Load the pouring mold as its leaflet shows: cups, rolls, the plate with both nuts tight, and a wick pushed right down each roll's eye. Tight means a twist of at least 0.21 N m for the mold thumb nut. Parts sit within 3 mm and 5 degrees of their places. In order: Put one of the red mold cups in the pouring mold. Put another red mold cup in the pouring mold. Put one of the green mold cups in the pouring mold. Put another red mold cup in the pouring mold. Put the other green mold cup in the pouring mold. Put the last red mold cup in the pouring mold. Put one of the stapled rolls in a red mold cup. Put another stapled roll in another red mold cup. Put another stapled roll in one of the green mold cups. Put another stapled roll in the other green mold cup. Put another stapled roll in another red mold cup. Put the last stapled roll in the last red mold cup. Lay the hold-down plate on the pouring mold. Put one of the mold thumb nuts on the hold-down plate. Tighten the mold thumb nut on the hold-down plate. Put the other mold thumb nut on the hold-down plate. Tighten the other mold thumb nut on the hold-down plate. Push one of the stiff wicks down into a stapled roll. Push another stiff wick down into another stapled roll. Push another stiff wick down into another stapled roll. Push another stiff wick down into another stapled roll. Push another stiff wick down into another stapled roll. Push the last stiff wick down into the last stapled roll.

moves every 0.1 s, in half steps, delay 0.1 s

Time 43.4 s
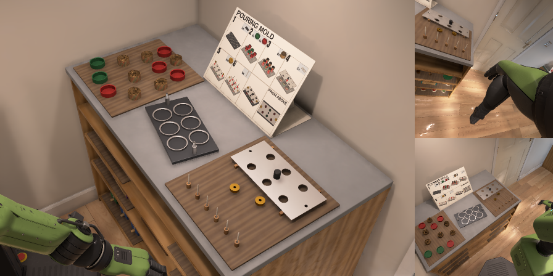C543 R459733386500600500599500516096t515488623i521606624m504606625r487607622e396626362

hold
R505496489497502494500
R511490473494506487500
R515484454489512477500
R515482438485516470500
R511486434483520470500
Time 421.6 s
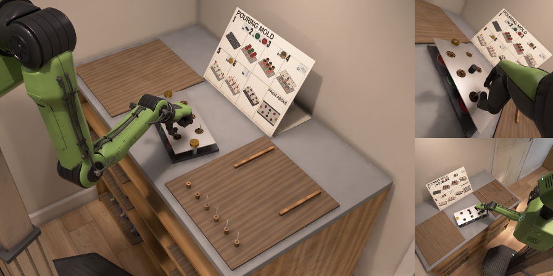C543 R476754532509599506558490581007t517531606i518563608m506543574r490541565e422705445

R527470439490532517500i500501500
R538490411497532506500
R541500395500532502500
R542500393500532500500
R543500395498532500500
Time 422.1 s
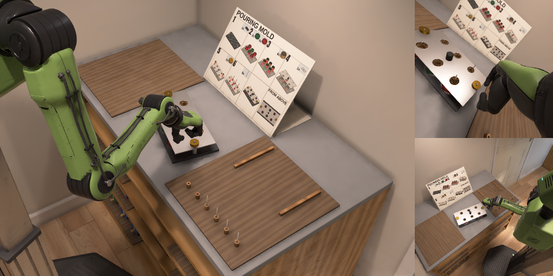C543 R483749515500600501577500563009t517530606i518565608m506543574r490541566e431702432

R543498397498532500500
R543498397500534500500
R543500399500534500500
R537500411500530500500
R529498432500524500500
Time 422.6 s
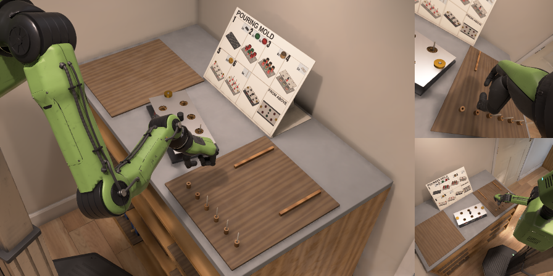C543 R495749485500600500594500535009t517530606i518565608m506543574r490541566e444688409

R516498464
R505498489498504500500
hold
hold
B500500498
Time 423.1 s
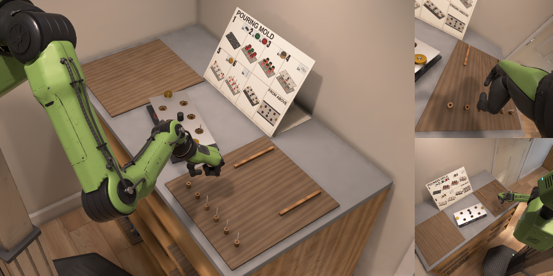C543 R498749478500600500596500527009t517530606i518565608m506543574r490541566e449682403

B500500489
B500500475
R500500498500500500500 B500500465
B500500468
B500500482
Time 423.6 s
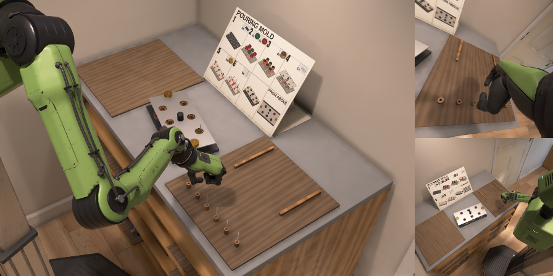C543 R499749470500600500598500521009t517530606i518565608m506543574r490541566e446682398

R500500502
hold
R500500504
hold
hold
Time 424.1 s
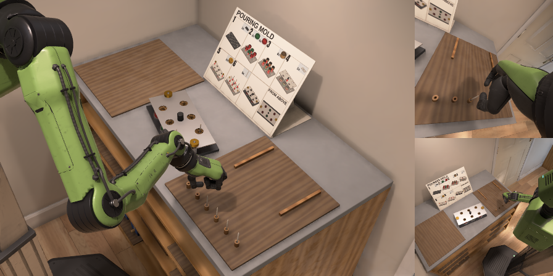C543 R499749466500600500598500518009t517530606i518565608m506543574r490541566e444682396

R503514494500496500500
R507528489500494500500
R507532487500494500500
R507526489500494500500
R503516492
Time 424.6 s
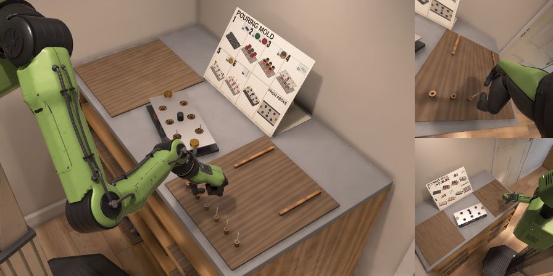C543 R500754464500600500598500522009t517530606i518565608m506543574r490541566e443682396

hold
hold
hold
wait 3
R499512506500494500500
R497526512500488500500
